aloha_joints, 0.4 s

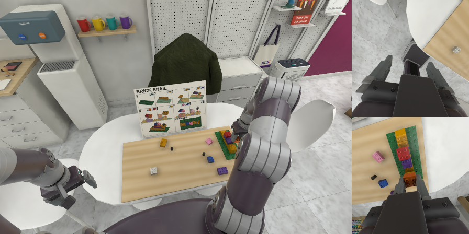R joints 40 37 20 90 4 33 -38, 394 -452 117, 2 3 -100, -10 -99 -4, 31. L joints 20 -8 20 136 0 32 0, 266 263 238, 0 0 -100, 34 -94 0, 94. Torso joints 673. Base. Camera 18 -20 817, 64 -17 -75, -25 -97 0
[0.349, -0.143, 0.347, 2.377, 0.003, 0.557, -0.009, 1.00, 0.691, 0.650, 0.351, 1.568, 0.078, 0.576, -0.660, 0.33, 0.673, 0.000, 0.000, 0.000]

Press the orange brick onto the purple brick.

[0.350, -0.143, 0.347, 2.377, 0.003, 0.557, -0.009, 1.00, 0.708, 0.768, 0.353, 1.456, 0.268, 0.584, -0.872, 0.23, 0.673, 0.000, 0.000, 0.000]
